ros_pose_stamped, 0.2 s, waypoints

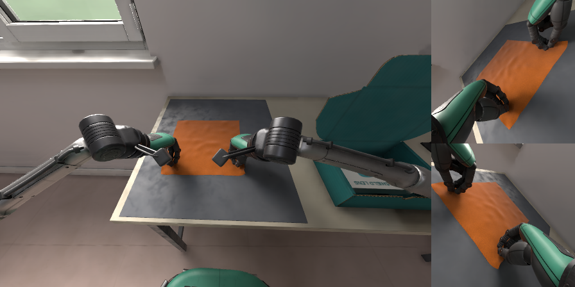R 455 -44 14, -2 -1 -100, 94 35 -2, 0, tips 17 49 123, 24 60 124, 6 52 125, -10 40 62, -21 40 56. L 448 164 15, -3 1 -100, -94 33 3, 0, tips 17 -48 124, 23 -61 124, 6 -48 126, -10 -40 64, -21 -39 57. Base. Head 3 34. Camera 190 5 395, 67 5 -74, 6 -100 -1
right_pose: {position: {x: 0.4549, y: -0.0444, z: 0.0144}, orientation: {x: -0.569, y: -0.822, z: 0.011, w: 0.005}}
right_gripper: {position: 0.0000}
right_thumb: {thumb_x: 0.0170, thumb_y: 0.0493, thumb_z: 0.1229}
right_index: {index_x: 0.0238, index_y: 0.0598, index_z: 0.1243}
right_middle: {middle_x: 0.0060, middle_y: 0.0521, middle_z: 0.1248}
right_ring: {ring_x: -0.0096, ring_y: 0.0403, ring_z: 0.0618}
right_little: {little_x: -0.0206, little_y: 0.0399, little_z: 0.0557}
left_pose: {position: {x: 0.4477, y: 0.1636, z: 0.0154}, orientation: {x: 0.579, y: -0.815, z: -0.014, w: 0.007}}
left_gripper: {position: 0.0000}
left_thumb: {thumb_x: 0.0173, thumb_y: -0.0484, thumb_z: 0.1239}
left_index: {index_x: 0.0234, index_y: -0.0610, index_z: 0.1244}
left_middle: {middle_x: 0.0057, middle_y: -0.0481, middle_z: 0.1259}
left_ring: {ring_x: -0.0098, ring_y: -0.0400, ring_z: 0.0637}
left_little: {little_x: -0.0212, little_y: -0.0392, little_z: 0.0574}
base: {forward: 0.0000, left: 0.0000, turn_left: 0.000}
head: {pan: 0.058, tilt: 0.594}

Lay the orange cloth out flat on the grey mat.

right_pose: {position: {x: 0.4530, y: -0.0445, z: 0.0120}, orientation: {x: -0.569, y: -0.822, z: 0.014, w: 0.008}}
right_thumb: {thumb_x: 0.0163, thumb_y: 0.0559, thumb_z: 0.1202}
right_index: {index_x: 0.0233, index_y: 0.0575, index_z: 0.1236}
right_middle: {middle_x: 0.0057, middle_y: 0.0463, middle_z: 0.1224}
right_ring: {ring_x: -0.0096, ring_y: 0.0403, ring_z: 0.0598}
right_little: {little_x: -0.0206, little_y: 0.0399, little_z: 0.0537}
left_pose: {position: {x: 0.4462, y: 0.1639, z: 0.0120}, orientation: {x: 0.579, y: -0.815, z: -0.016, w: 0.010}}
left_gripper: {position: 0.0002}
left_thumb: {thumb_x: 0.0158, thumb_y: -0.0567, thumb_z: 0.1202}
left_index: {index_x: 0.0234, index_y: -0.0600, index_z: 0.1244}
left_middle: {middle_x: 0.0051, middle_y: -0.0415, middle_z: 0.1231}
left_ring: {ring_x: -0.0098, ring_y: -0.0401, ring_z: 0.0621}
left_little: {little_x: -0.0202, little_y: -0.0392, little_z: 0.0554}
head: {pan: 0.060, tilt: 0.593}
